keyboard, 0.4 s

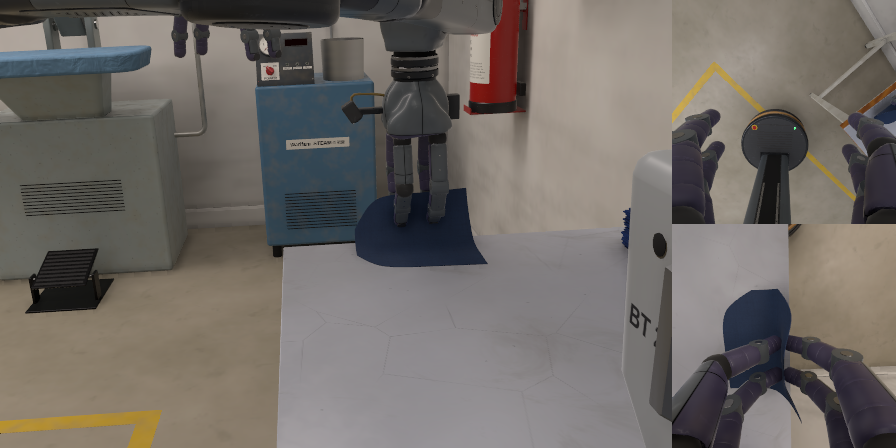R 96 285 884, 0 100 2, -6 -2 100, 0, tips 22 -11 175, 22 8 174, -22 7 174, -22 -10 175. L -176 77 1107, 0 100 0, 75 0 -66, 151, tips 22 88 176, 22 -88 176, -22 -88 176, -22 88 176. Camera 330, -1 32 95, 100 4 0

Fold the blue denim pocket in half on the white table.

R> d1 r12 s15 i17 j1 middle 0 -2 -1 ring 0 1 0
